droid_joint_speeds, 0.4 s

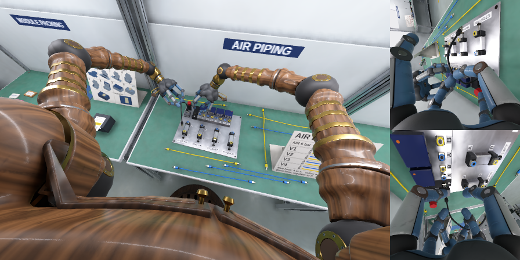R joints 11 83 -109 69 119 -58 -88, 694 143 158, -24 41 -88, -64 61 46, 57, tips 0 -38 179, 39 0 179, 0 39 179, -39 0 179. L joints 46 92 -132 70 -11 74 106, 658 261 199, -33 -77 -54, -59 61 -52, 0, tips 0 7 164, 115 0 177, -1 -10 164, -116 0 177. Torso joints 441. Base. Camera 104 19 869, 49 13 -86, 25 -97 0

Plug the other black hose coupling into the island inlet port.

[-0.06, -0.09, 0.09, -0.21, 0.39, -0.60, -0.04, 0.70, 0.000, 0.000, 0.000, 0.000, 0.000, 0.000, 0.000, 0.000, 0.000, 0.000, 0.000, 0.000, -0.19, -0.21, 0.15, -0.43, -0.21, 0.52, 0.59, 1.00, 0.000, 0.000, 0.000, 0.000, 0.000, 0.000, 0.000, 0.000, 0.000, 0.000, 0.000, 0.000, 0.002, 0.000, 0.000, 0.000]
